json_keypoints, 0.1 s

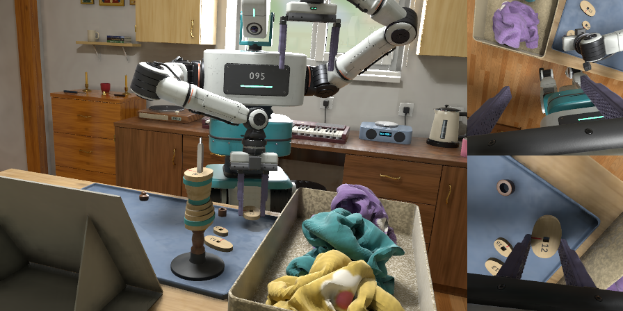R 368 -23 52, 17 -1 -98, 3 100 0, 50. L 281 120 455, 0 0 -100, 0 -100 0, 128. Base. Camera 1514 -179 514, -96 8 -25, 7 100 4
{"right": {"points": [346.9, -22.4, 170.4, 366.7, -58.1, 52.3, 368.6, 11.9, 52.2]}, "left": {"points": [280.7, 120.0, 574.5, 280.6, 45.9, 454.6, 280.5, 193.9, 454.4]}, "base": [0.0, 0.0, 0.000]}

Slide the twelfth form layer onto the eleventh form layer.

{"right": {"points": [359.7, -29.5, 207.3, 378.6, -61.8, 89.1, 382.1, -0.1, 89.0]}, "left": {"points": [280.6, 120.1, 574.5, 280.5, 46.0, 454.6, 280.5, 194.0, 454.4]}, "base": [-0.1, 0.0, 0.000]}
